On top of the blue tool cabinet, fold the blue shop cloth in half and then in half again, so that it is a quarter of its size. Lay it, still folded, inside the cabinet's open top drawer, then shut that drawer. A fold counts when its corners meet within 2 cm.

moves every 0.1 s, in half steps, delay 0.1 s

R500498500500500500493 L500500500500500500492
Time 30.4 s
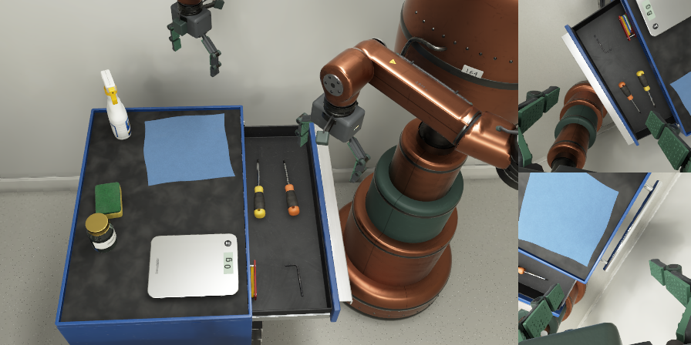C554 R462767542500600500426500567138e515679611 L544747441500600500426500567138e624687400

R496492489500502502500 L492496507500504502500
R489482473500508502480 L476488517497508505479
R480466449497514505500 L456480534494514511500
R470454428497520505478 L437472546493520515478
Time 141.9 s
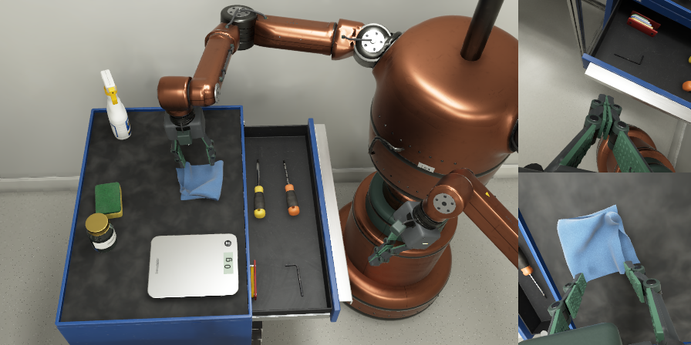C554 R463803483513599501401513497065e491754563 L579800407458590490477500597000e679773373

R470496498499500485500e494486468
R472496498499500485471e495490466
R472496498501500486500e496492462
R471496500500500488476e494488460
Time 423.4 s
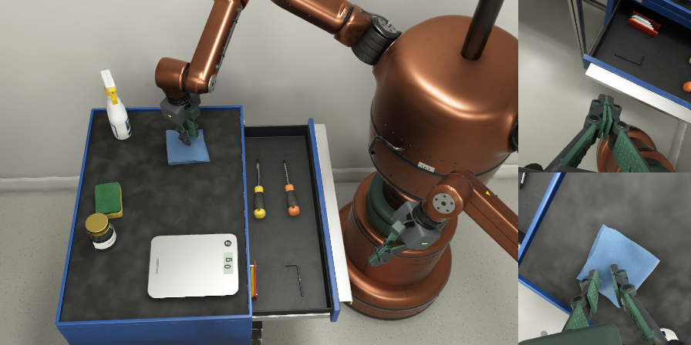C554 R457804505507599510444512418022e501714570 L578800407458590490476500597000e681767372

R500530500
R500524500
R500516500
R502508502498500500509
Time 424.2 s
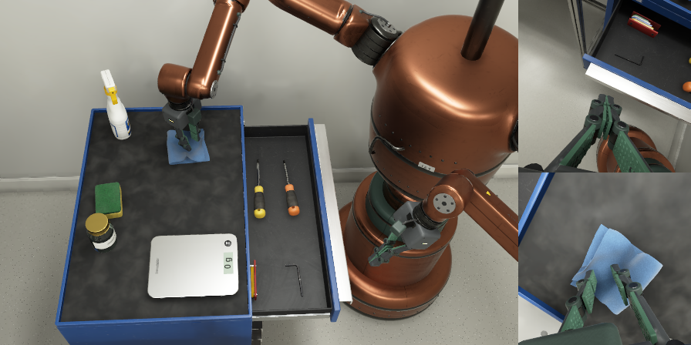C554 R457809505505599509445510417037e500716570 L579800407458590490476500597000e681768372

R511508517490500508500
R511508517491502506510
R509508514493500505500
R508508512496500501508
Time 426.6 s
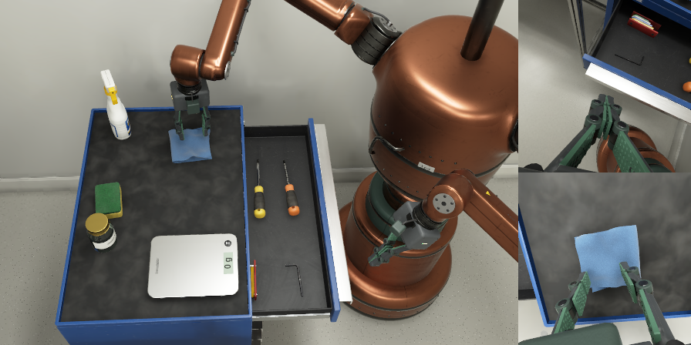C554 R460801507498600501402498480055e505716583 L578800407458590490476500597000e681768372

R496496479500580502497
R497496477502580502500
R497496477502580502500e492488468
R495496474500580502500e495484466
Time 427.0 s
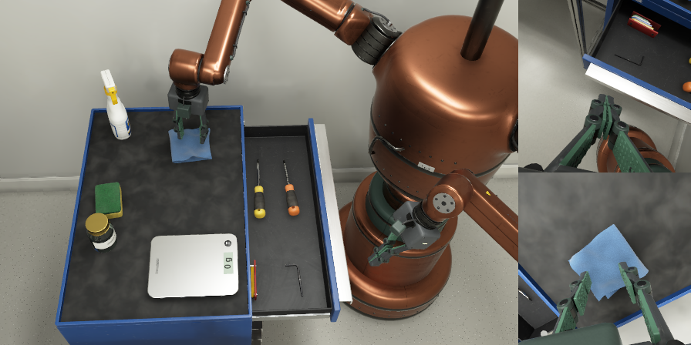C554 R459800503497600503404497528052e504714578 L578800407458590490476500597000e681768372

R495496474500580502497e492490468
R495496474500578502500
R497496477500578502500
R497496477500580502500
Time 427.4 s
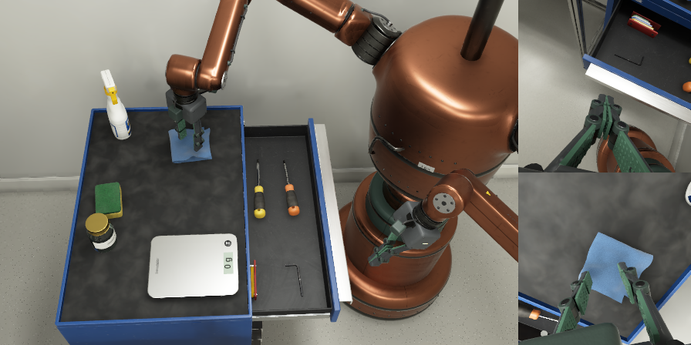C554 R458800499498600504427496569049e502712573 L578800407458590490476500597000e681768372

R497498477500580502497
R496500479502580502500e496488469
R497504483502574502500e496494473
R499512485500552502500e493504482
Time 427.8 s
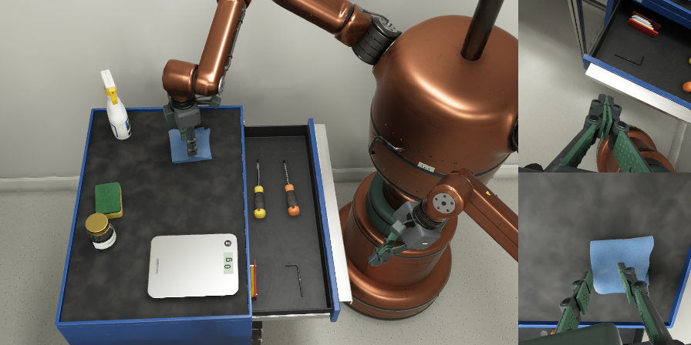C554 R458800495499600505467495594046e501711567 L578800407458590490476500597000e681768372

R498520489e490516490
hold
hold
R502502500
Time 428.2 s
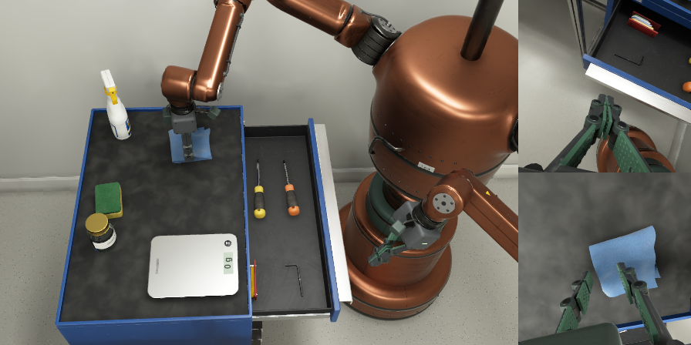C554 R457802493500600505484495599046e500713565 L578800407458590490476500597000e681768372

R502500500
R500500500500500500500
R500500500
R500498508500486500503
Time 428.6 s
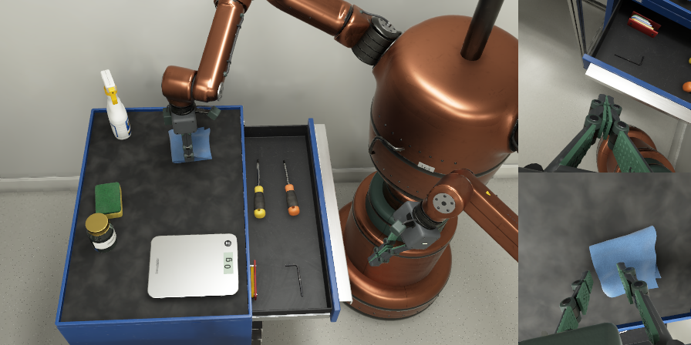C554 R457803493499600505484495599046e500713565 L578800407458590490477500597000e681768372

R499496524500458500500
R498496540498434498500
R498494549498420498500
R498494551498416498503e513510554
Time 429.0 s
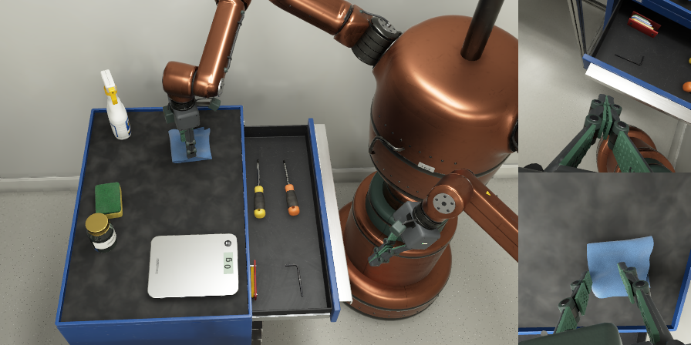C554 R457802497499600505459495591049e501714569 L578800407458590490477500597000e681768372

R498494551498414500500e516508552
R498494551498414500500
R498494551500414498500
R498494551500414498504
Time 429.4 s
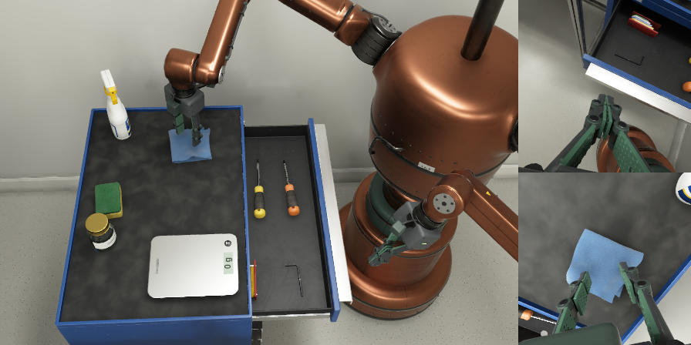C554 R456801506497600502420497560052e503716578 L579800407458590490477500597000e681768372

R498494551500414498500
R498496549498414498500
R498496549498414498500
R497502542500424500500
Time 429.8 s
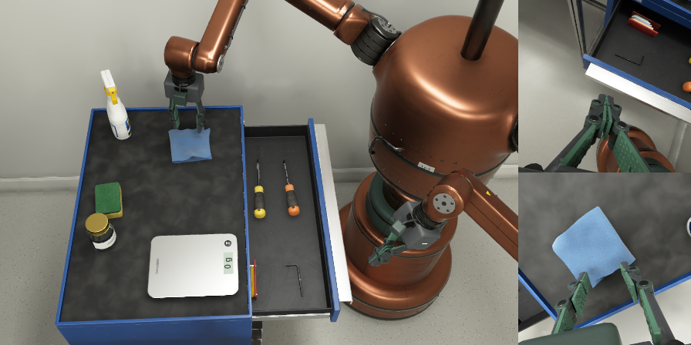C554 R456800515498600501401498512056e506719587 L578800407458590490477500597000e681768372

R499512533500446500500
R500518520500468500500
hold
hold
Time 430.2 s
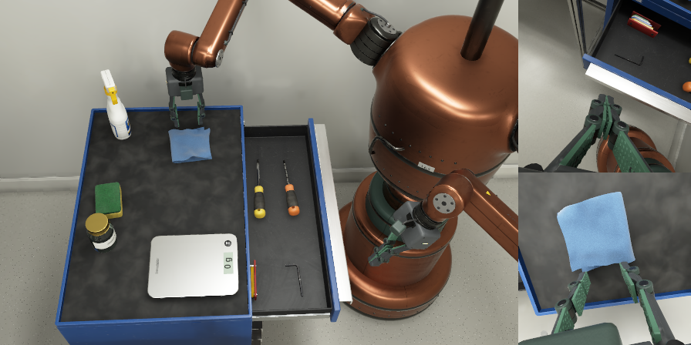C554 R455802520498600499402498481056e508721592 L578800407458590490476500597000e681768372

hold
R502500500
hold
R502500500500498500500
R504504499499490506500
R507510497498482510500
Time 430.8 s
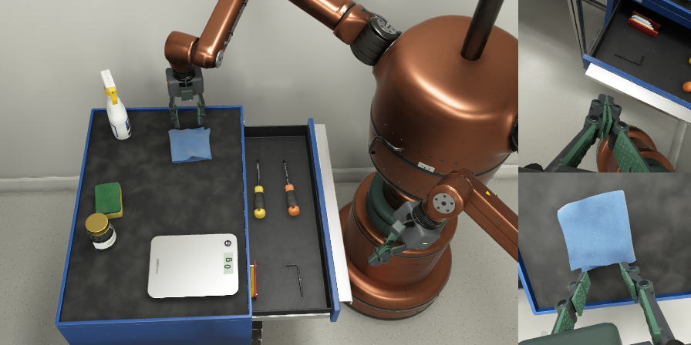C554 R455803520498600499402498479056e508722593 L578800407458590490477500597000e681768372

R507518497497480514500
R504522499498484512500
R502524498498490508500
R502522498
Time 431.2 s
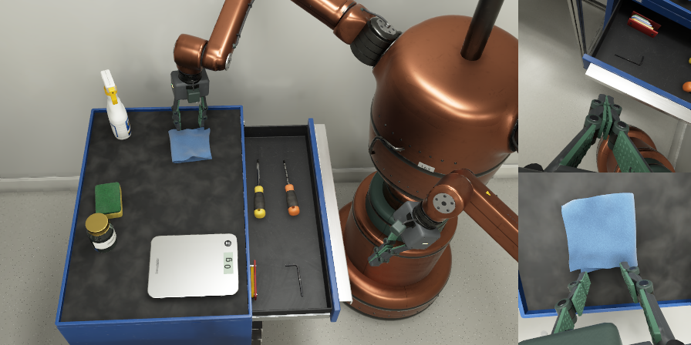C554 R456806520491600498405491469056e509723595 L578800407458590490477500597000e681768372

R502520500500498500500
R500518500501500496500
R500514500501500494500
R498512498502500490500
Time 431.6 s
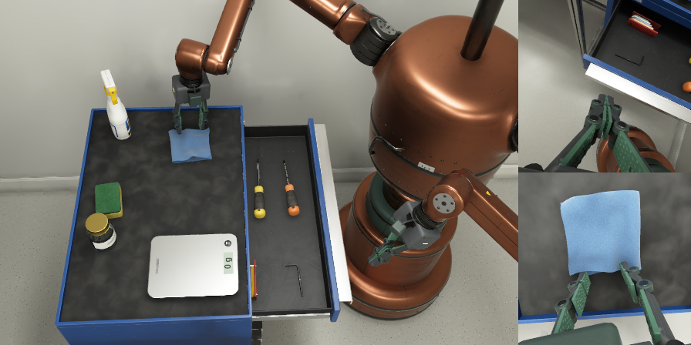C554 R456809520492600498406491468056e509723595 L578800407458590490476500597000e681768372

R498512500504500491500
R498512500504500491500
hold
hold
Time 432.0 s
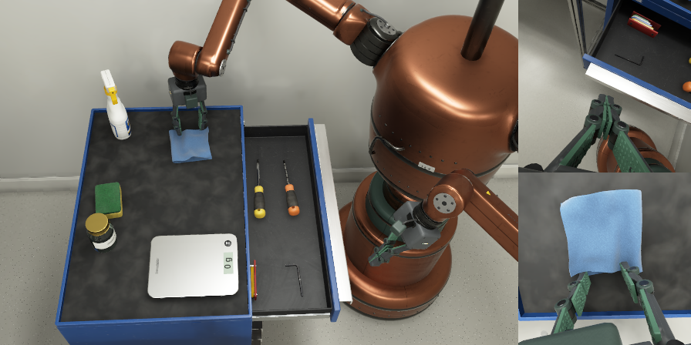C554 R456810519497600500405497468056e507722592 L579800407458590490476500597000e681768372

hold
R500504502500500498500
R500498502501500494500e496492489
R498490502504500491500e492490480
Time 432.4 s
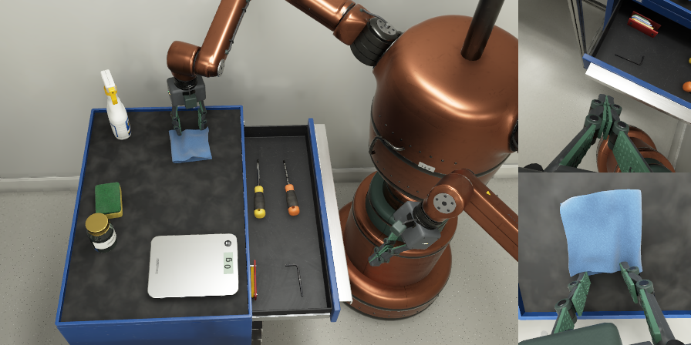C554 R456810519498600500405498468056e507722591 L579800407458590490476500597000e681768372

R498482500505500487490e489488473
R494482501504494493500e492488478
R490486500500486498500e496494489
R491494502499486506500
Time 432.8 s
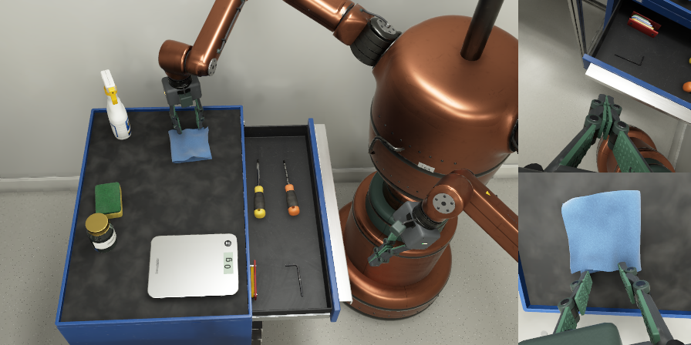C554 R455808519504600502406504466047e506721588 L578800407458590490476500597000e681768372

R495500503496492509500
R500508502496498511500
R502510500495500513500
R502514500496500509500
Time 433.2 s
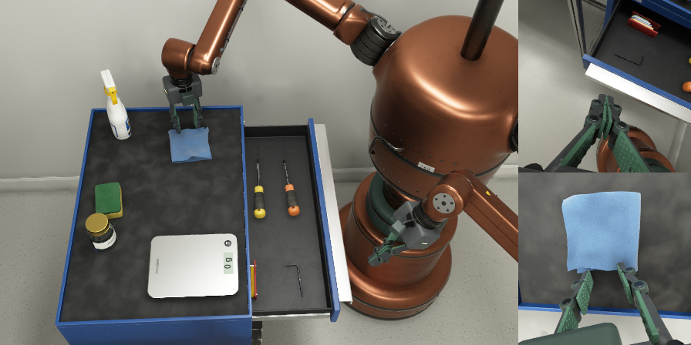C554 R454808520499600500408499461046e506721590 L578800407458590490477500597000e681768372

R502514500
R502512500
R500510500500500498500
hold
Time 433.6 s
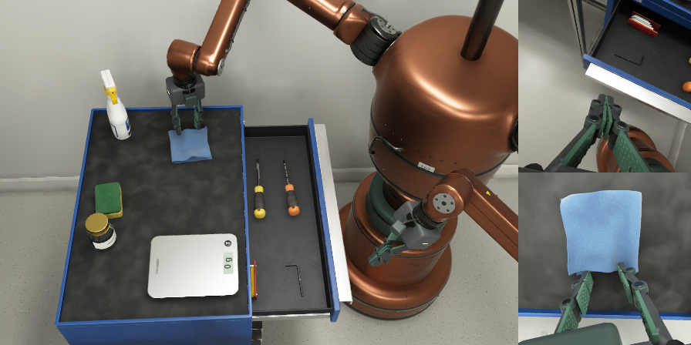C554 R454810520496600498408495461046e507722592 L579800407458590490476500597000e681768372

hold
hold
R500508500500502500504
R496508499500506500508
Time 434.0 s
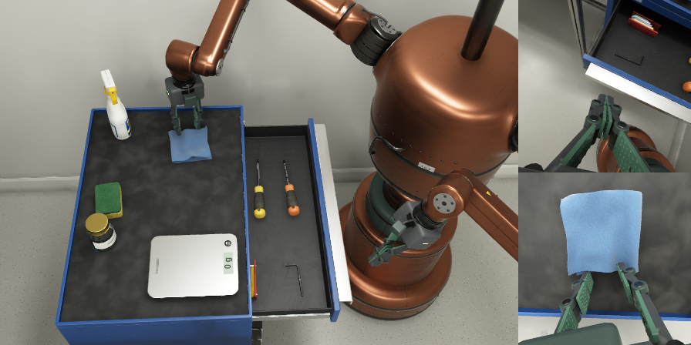C554 R454810520497600499408497461046e507722591 L579800407458590490476500597000e681768372

R494508499500508500500
R494508501502508500509
R494506501502508500500
R494506501500508500500
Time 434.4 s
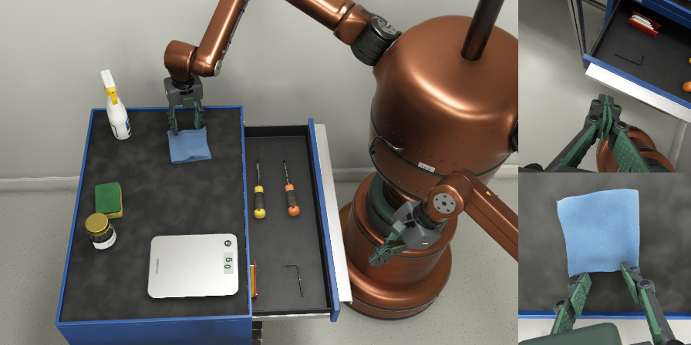C554 R453810519497600499406497465059e507722590 L579800407458590490476500597000e681768372

R496506501500506500500
hold
hold
R500502500
R500498502
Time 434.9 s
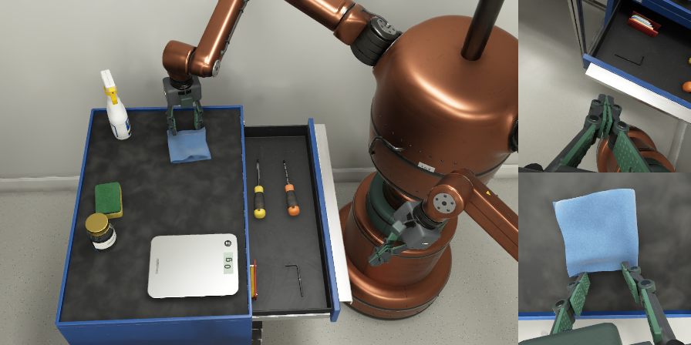C554 R453810519497600499405497468059e506721590 L579800407458590490476500597000e681768372

R500490502
R500482502
R500468500
R500460498500504500497
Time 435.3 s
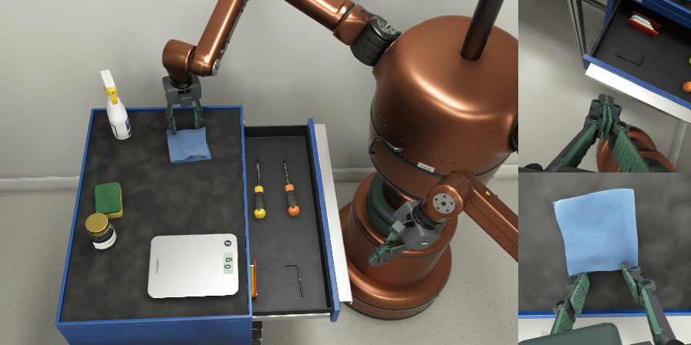C554 R453809520497600499405497468059e507722590 L578800407458590490476500597000e681768372

R501456496500526500500
R501458494500550500496
R503468484502570500500
R506478473502578500500
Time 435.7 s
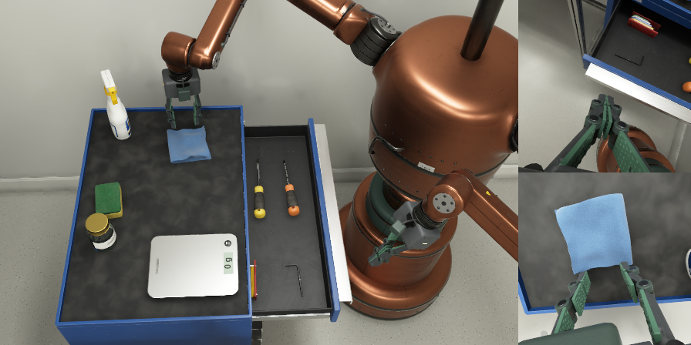C554 R453802519497600500402497480055e507721591 L578800407458590490476500597000e681768372

R508488461502580500500e487482465
R507494455500580500496e486478458
R508496451500580502500
R510498451500582502500
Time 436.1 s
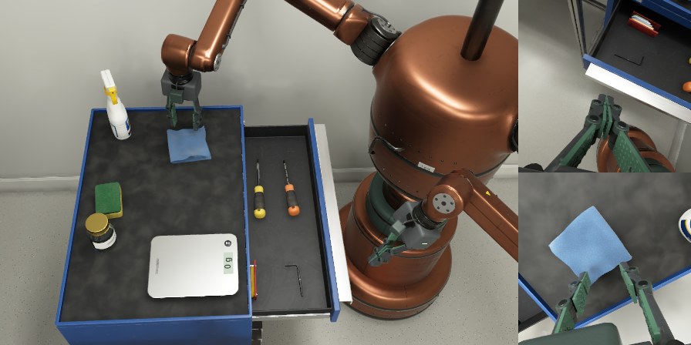C554 R454799513497600502404497527052e505718586 L578800407458590490476500597000e681768372

R510500451502582502500
R510500451500582500497
R508498451500580500500e488482450
R510498451500580500500e490482451
